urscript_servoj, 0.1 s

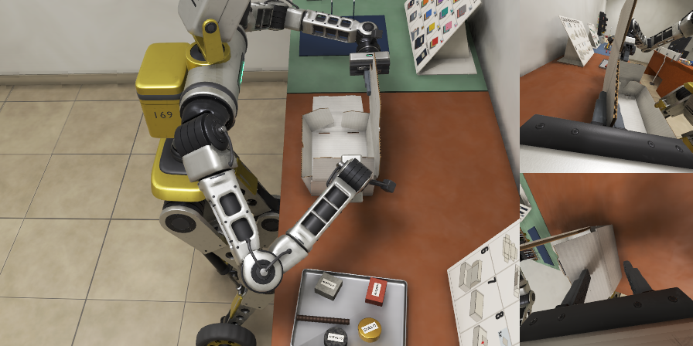R joints 31 46 -39 118 -99 78 -131, 368 -100 120, -1 61 -79, 2 -79 -61, 60. L joints 30 56 -38 85 141 -72 86, 436 200 165, 2 -98 -20, -100 -2 -3, 3. Torso joints 386. Base. Camera 298 -1066 1221, -11 67 -74, 99 8 -7
servoj([0.5356, 0.8010, -0.6788, 2.0600, -1.7205, 1.3573, -2.2868]) # right
rq_move(115) # right
servoj([0.5189, 0.9852, -0.6631, 1.4850, 2.4598, -1.2607, 1.5065]) # left
rq_move(249) # left
set_torso([0.386])
set_base([0.000, 0.000, 0.0000])

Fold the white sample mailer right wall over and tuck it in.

servoj([0.5842, 0.7604, -0.7200, 2.0706, -1.7734, 1.3994, -2.2192]) # right
rq_move(110) # right
servoj([0.5182, 0.9854, -0.6629, 1.4861, 2.4606, -1.2588, 1.5062]) # left
rq_move(255) # left
set_base([0.000, 0.000, -0.0001])
